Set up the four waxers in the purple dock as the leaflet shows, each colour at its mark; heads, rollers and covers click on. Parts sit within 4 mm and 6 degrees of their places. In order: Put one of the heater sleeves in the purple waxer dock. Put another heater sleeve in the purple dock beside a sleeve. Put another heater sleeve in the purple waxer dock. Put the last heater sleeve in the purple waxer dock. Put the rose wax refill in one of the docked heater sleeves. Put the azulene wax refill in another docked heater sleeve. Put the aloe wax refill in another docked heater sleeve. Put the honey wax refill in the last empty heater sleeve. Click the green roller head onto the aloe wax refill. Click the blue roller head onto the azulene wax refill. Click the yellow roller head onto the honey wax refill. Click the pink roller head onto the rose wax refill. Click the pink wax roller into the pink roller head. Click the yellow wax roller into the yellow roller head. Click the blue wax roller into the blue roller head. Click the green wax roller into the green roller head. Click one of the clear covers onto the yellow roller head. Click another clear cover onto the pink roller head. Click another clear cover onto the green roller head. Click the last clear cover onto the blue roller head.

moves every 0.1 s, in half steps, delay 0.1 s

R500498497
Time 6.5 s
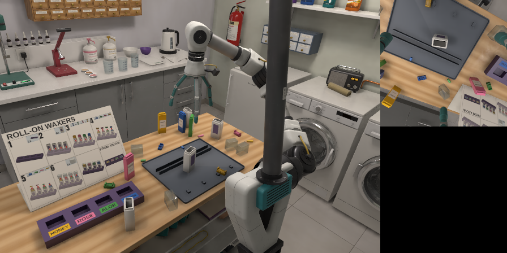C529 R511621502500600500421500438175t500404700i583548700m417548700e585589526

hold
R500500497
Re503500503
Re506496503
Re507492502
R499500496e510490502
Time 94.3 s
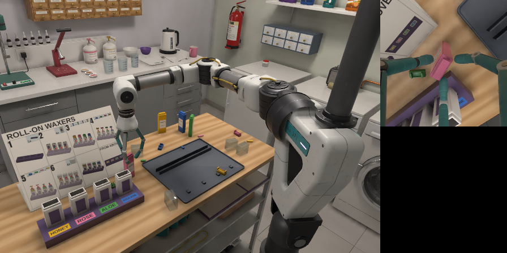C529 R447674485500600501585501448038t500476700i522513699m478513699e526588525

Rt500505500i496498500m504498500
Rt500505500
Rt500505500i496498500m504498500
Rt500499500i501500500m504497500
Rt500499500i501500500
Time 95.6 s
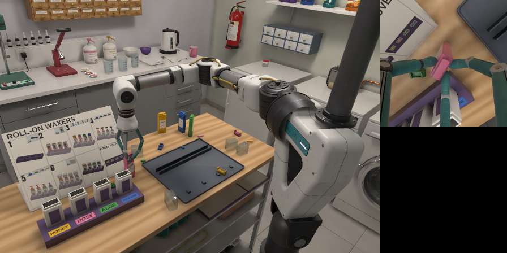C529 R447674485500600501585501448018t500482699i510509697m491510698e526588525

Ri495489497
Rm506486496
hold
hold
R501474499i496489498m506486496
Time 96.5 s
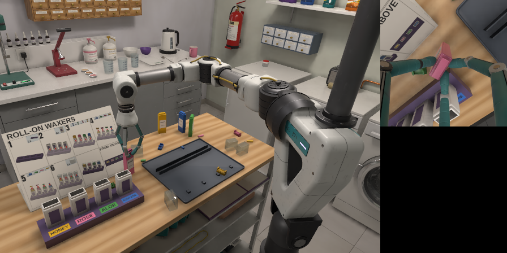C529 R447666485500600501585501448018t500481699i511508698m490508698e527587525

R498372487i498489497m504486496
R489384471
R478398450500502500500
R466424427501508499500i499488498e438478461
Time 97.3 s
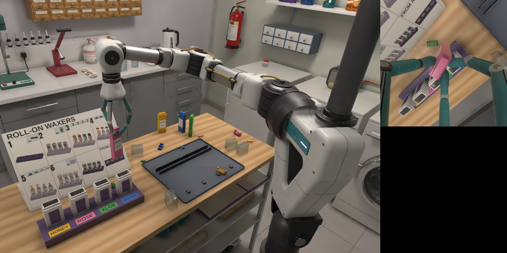C529 R439634468500600501581501442018t500480700i512507698m490507698e512578515

R449498387503522503500
R447496385503522503500
R446498387503522503500
R449504395503520503500
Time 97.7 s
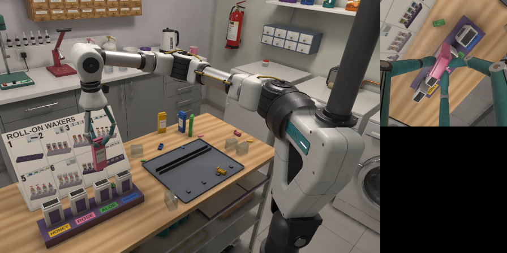C529 R429634448499600503572503431018t500480700i512507698m490507698e498578500

R454510407503516503500t500518494m503487497
R464516427500510503500
R472518445
R481516464e483500468
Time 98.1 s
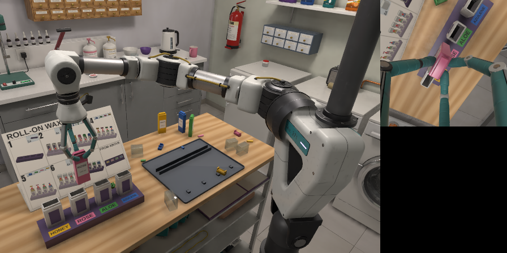C529 R420636431499600505565504424018t500480700i512507698m490507698e488578484

R489510477
R495502485
hold
R501498493
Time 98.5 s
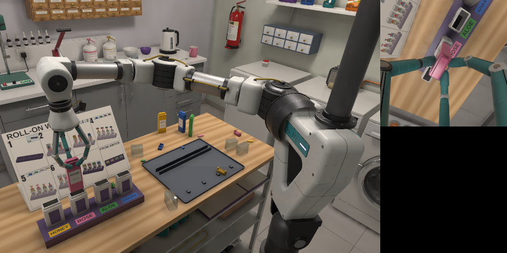C529 R416639426499600505564504423018t500480700i512507698m490507698e486578479

R503498497
hold
hold
hold
R503498497
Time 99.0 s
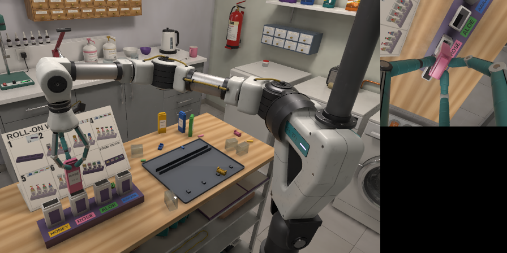C529 R416639426499600504564504423018t500480700i512507698m490507698e485578479

R503500497503502500500
R506502497
R506502497
R506502497501502499500
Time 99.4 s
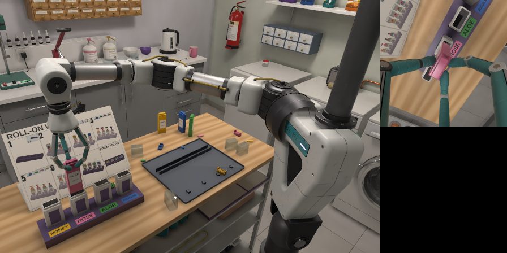C529 R416640426499600506564505423018t500480700i512507698m490507698e485578478

R504502498
R504504498
R504504498t500519493
R504506498501500501500
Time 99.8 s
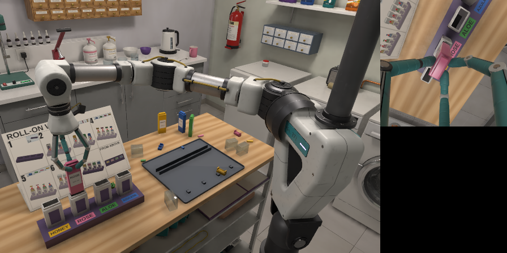C529 R417641426500600506563505423018t500480700i512507698m490507698e485578478

R503506497
R503506497
R503506497
R504506498
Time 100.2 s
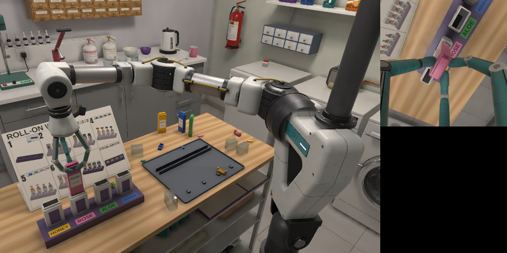C529 R416643425499600506563506423018t500480699i512507698m490507698e485579478

R501496499
R501496499
hold
hold
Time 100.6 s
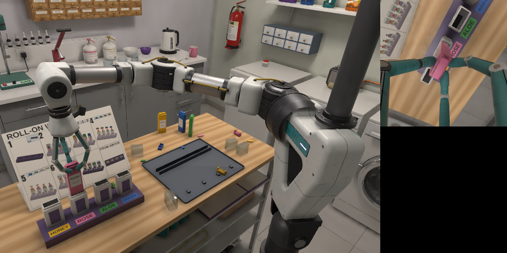C529 R416643425499600507563506423018t500480699i512507698m490508698e485579478

hold
hold
R504496498
R504494498t500526491i491484494m510482494
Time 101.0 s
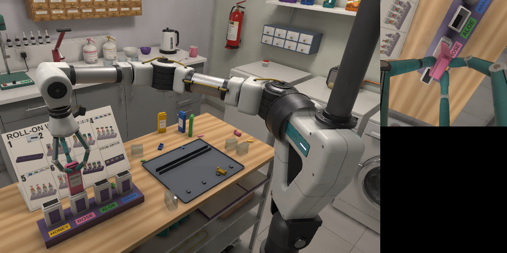C529 R416643425499600506563506423018t500480699i512507698m490508698e485579478

R504492498t500528490i489483493m512480492
Rt500527490i489482493
R504490498m511480492
Ri491482493m510479492
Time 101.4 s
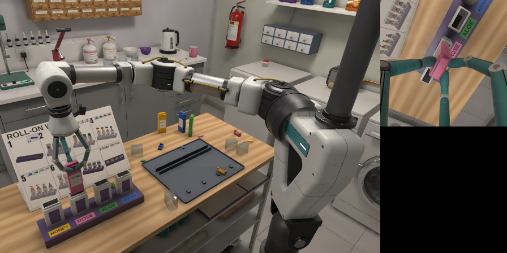C529 R417642425499600506563506423017t500480699i511507698m491507698e485579478

hold
R504496496i492482494m509479493
hold
hold
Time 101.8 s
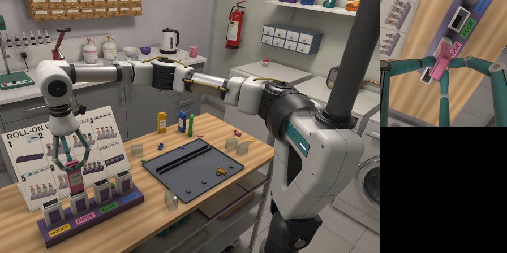C529 R417642425499600506563506423017t500480699i511507697m491507698e485578478

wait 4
R504496498499500499500
hold
R503498500496500499500
R501498499496500499500
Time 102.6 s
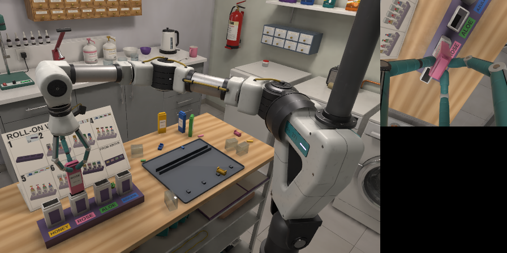C529 R417641425500600506563505423017t500480699i511507697m491507698e485578478

R501498501496500499500
R503496500
R503496500497500500500
R503496497
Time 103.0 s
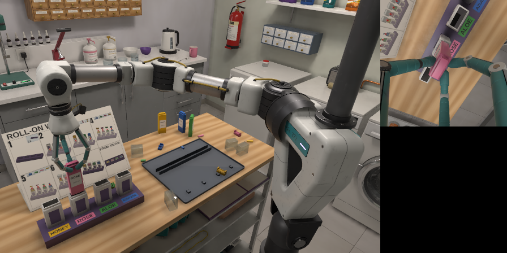C529 R417642425501600503563502422017t500480699i511507697m491507698e485579479

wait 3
Ri493482494
hold
R501498499500498500500
R501500499
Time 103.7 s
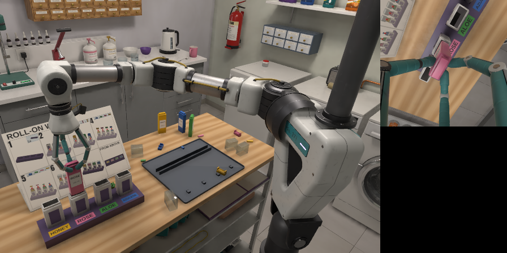C529 R417642425501600502563501422017t500480699i511506697m491507698e486579479

R501502499
R504504498
R504504498
R504504498
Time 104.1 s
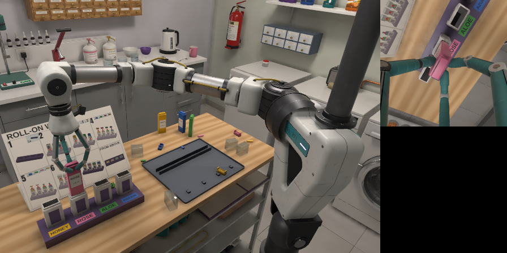C529 R417643425501600502564501423017t500480699i511506697m491507698e485580479

R503504497
R503506497
R503508497
R504510498
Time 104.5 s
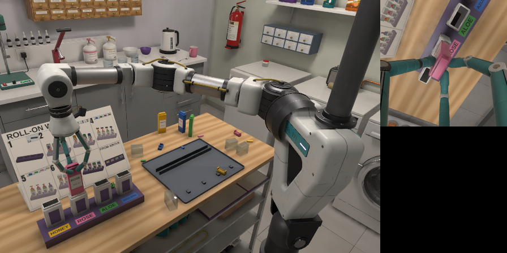C529 R417644425501600502564501423017t500480699i511506697m491507698e486580479

R504510498
R503512500
R503510500
R504510498
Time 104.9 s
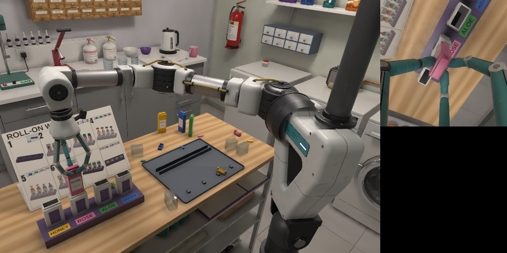C529 R417646425501600502564501423017t500480699i511506697m491507698e486581479

R503510497
R503510497
R503510497
R503510497
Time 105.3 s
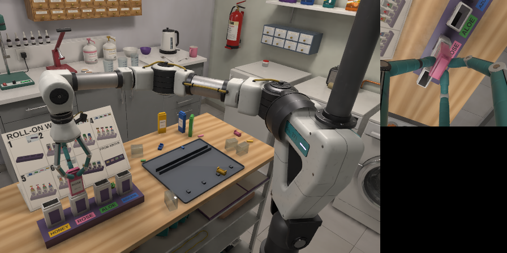C529 R417649425501600502564501423017t500480699i511506697m491507698e486583479

R504512498
R504512498
R504510498
R503510497
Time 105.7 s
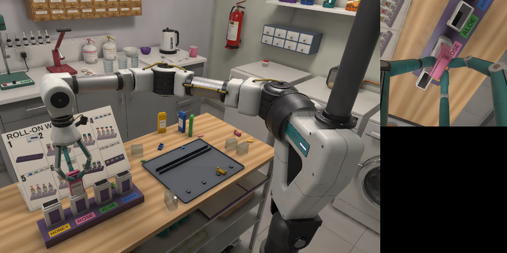C529 R417652425501600502564501423017t500480699i511506697m491507698e486584480

R503510497
R503510497
R503508500
R503510500
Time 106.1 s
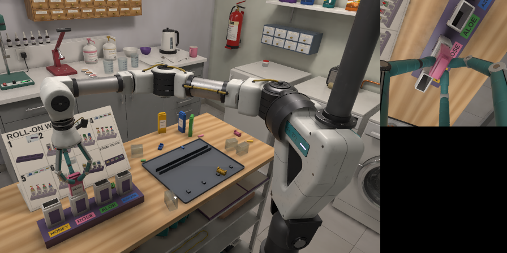C529 R417654425501600502564501423017t500480699i511506697m491507698e486585480

R503510500
R503510497
R503510497
R503510497
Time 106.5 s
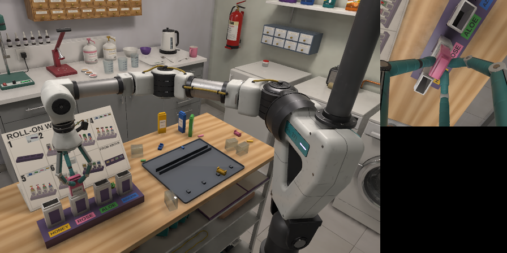C529 R417657425501600502564501423017t500480699i511506697m491507698e486586480

R504512498
R503510500
R503510500
R501510499
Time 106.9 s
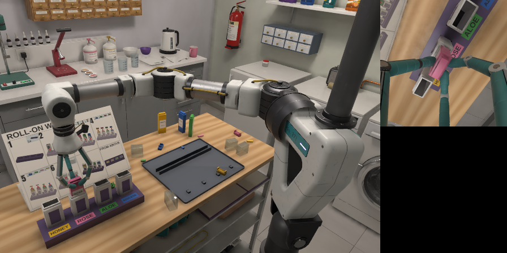C529 R417659425501600502564501423017t500480699i511506697m491507698e486587480

R503510497
R503510497
R503510497
R504510498
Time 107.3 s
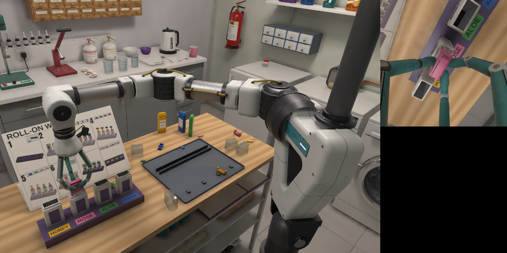C529 R417662425501600502564501423017t500480699i511506697m491507698e486588480

R504510498
R504510498
R503510497
R501510499
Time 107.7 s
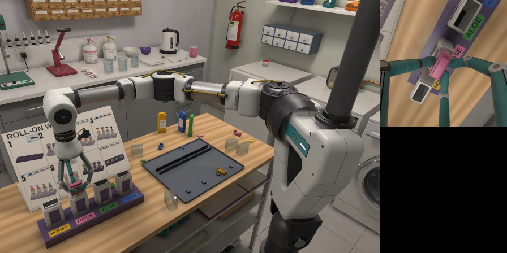C529 R417664425501600502564501423017t500480699i511506697m491507698e486590480

R501510499
R503510500
R504510498
R503510497
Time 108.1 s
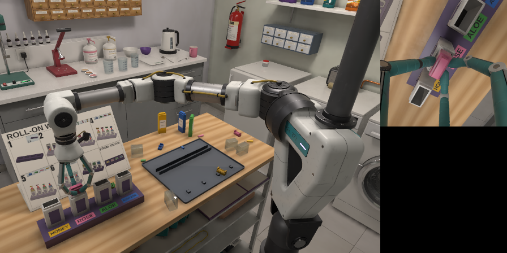C529 R417667425501600502564501423017t500480699i511506697m491507698e486591479

R503510497
R503496497
hold
hold
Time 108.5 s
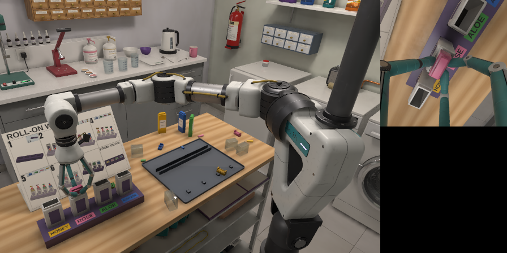C529 R417668425500600502564501423016t500480699i511506697m492507697e486591479

hold
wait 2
Ri492486495m510484494
R503498500t500513496i497492498m504492497
Rt500499500i500499500m500499500
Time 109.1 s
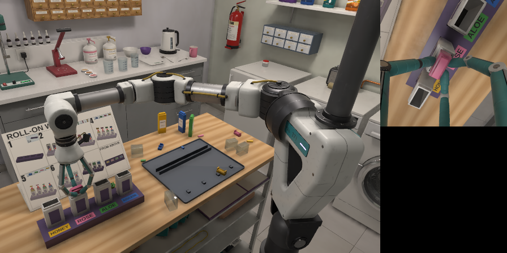C529 R417668425501600502564501423016t500480699i511506698m492507698e486591479

Ri501500500m499500500
Rt500499500i502501500m498500500
Rt500499500i502501500m497501500
Rt500498500i503501500m496502500
Rt500491500i513506501m485507501
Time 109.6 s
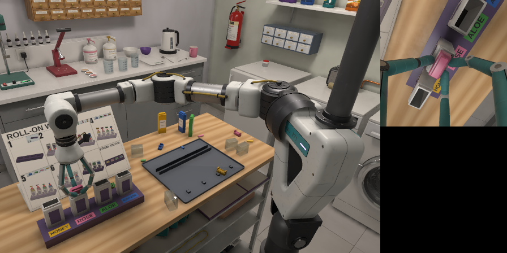C529 R417668425501600502564501423022t500476699i513508698m490508697e486591479

Rt500490500i517509501m480509502
Rt500494500i515508501m479509502
Rt500500501i506503501m492503501
Rt500502500i499500500m501499500
